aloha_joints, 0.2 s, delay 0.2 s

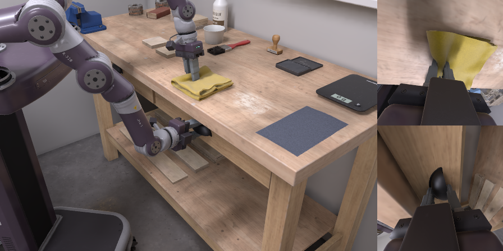R joints -23 82 51 28 -35 -63 101, 518 135 47, 56 80 -21, -14 -16 -98, 34. L joints 13 37 24 93 24 21 16, 486 254 181, 14 -12 -98, 76 -62 18, 17. Torso joints 755. Camera 655 -856 703, -14 83 -54, 99 15 -2
[0.227, 0.653, 0.416, 1.615, 0.411, 0.370, 0.284, 0.18, -0.409, 1.440, 0.898, 0.497, -0.616, -1.102, 1.770, 0.36, 0.755]

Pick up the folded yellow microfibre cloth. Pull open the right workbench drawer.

[0.213, 0.672, 0.403, 1.597, 0.393, 0.380, 0.318, 0.07, -0.412, 1.440, 0.895, 0.494, -0.617, -1.099, 1.760, 0.26, 0.755]
